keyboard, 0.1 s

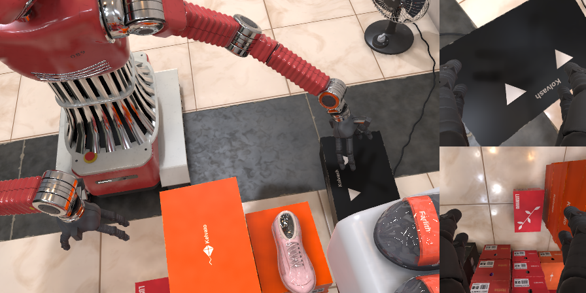R -405 979 381, 0 100 0, 99 0 13, 126, tips 18 -74 147, 18 74 147, -18 74 147, -18 -74 147. L 330 1249 745, 38 85 -36, -53 -12 -84, 126, tips 18 74 147, 18 -74 147, -18 -74 147, -18 73 147. Camera 1432, -8 84 53, 100 10 0

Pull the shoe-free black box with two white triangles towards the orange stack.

L> a3 w10 k2 q4
